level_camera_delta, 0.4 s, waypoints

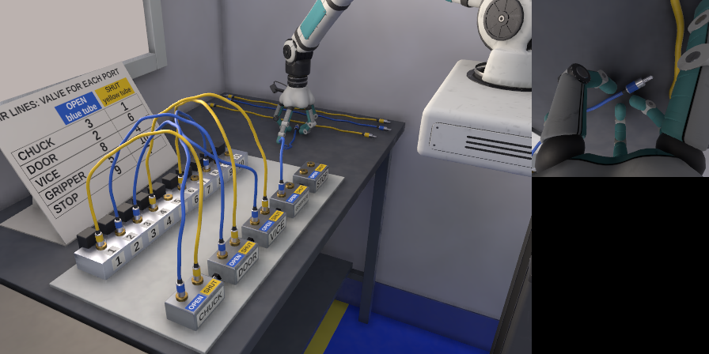R 90 577 1367, 0 100 -1, 99 0 -17, 28, tips 0 -22 133, 113 -37 129, 13 18 133, -13 18 132, -113 -36 129. Base. Camera 1442, 0 47 88, 100 1 0

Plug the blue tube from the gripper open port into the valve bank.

R500508500501500500500t500499500i500500500m500500499l500500500 B500500500
